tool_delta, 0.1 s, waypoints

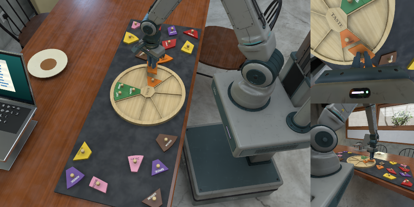R -22 858 806, 0 100 0, -74 0 67, 11. Base. Camera 1661, -1 82 57, 100 1 0

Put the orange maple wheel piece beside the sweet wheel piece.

R504497513497489500489 B500500500
